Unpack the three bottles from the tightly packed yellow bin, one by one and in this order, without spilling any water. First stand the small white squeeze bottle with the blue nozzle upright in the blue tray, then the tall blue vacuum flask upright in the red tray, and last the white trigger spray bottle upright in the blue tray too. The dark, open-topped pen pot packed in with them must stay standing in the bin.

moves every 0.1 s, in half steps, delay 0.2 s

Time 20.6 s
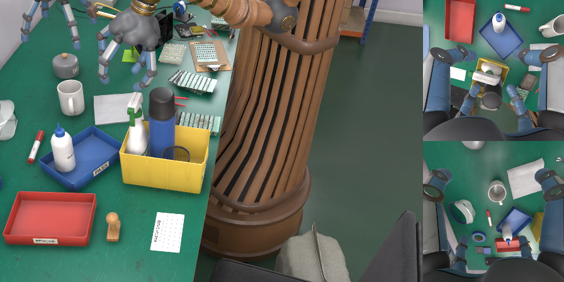C542 R399700588498600499560500420195t500390679i609500679m500609679r391500679e479664649 L457690519469594490422481559098t500563678i555500678m500445678r445500678e563669570

L573524506504504499500i506500501r494500501
L552526503504502499500
L531526502503502497500
L514520501
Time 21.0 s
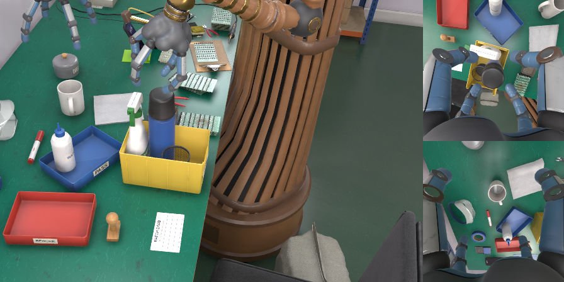C542 R399700588498600499560500420195t500390679i609500679m500609679r391500679e479664649 L476693521469595494424478562094t500558679i556500678m500444679r444500678e580671571

L504510502
hold
hold
hold
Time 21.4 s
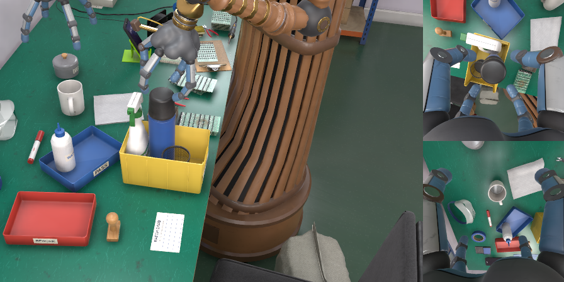C542 R399700588498600499560500420195t500390679i609500679m500609679r391500679e479664649 L480698521470595496425478562097t500558679i558500679m500442679r442500679e584671572

hold
hold
L501500502
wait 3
L503516503
L503534503
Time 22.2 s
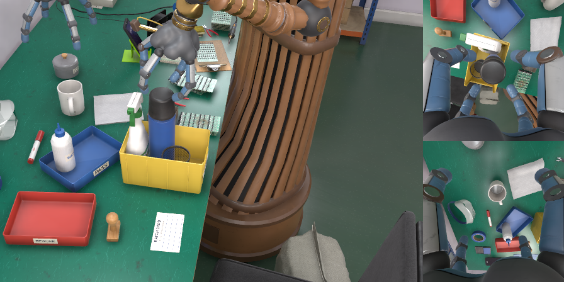C542 R399700588498600499560500420195t500390679i609500679m500609679r391500679e479664649 L480698521470595496425479562097t500558679i558500679m500442679r442500679e584671572

L503550503
L504562502
L504572502e527498498
L503574503
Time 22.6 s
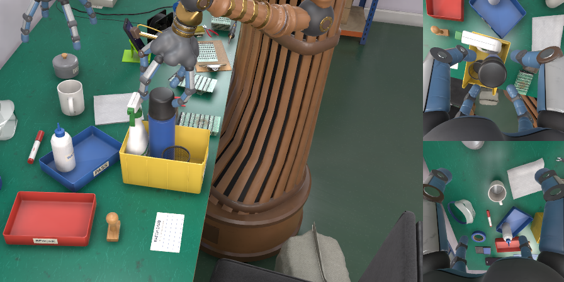C542 R399700588498600499560500420195t500390679i609500679m500609679r391500679e479664649 L480704521470595496424479562097t500558679i558500679m500441679r442500679e587671573

L503566503
L503552500
L503536500
L501524502
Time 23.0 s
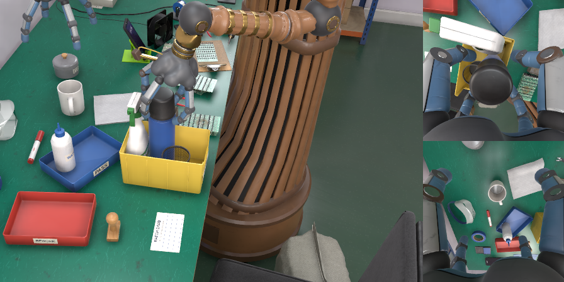C542 R399700588498600499560500420195t500390679i609500679m500609679r391500679e479664649 L480719522470595496424479562097t500558679i558500679m500441679r442500679e592670573

L501512502
hold
hold
L501500502t500497500i498500500m500503500r503500500
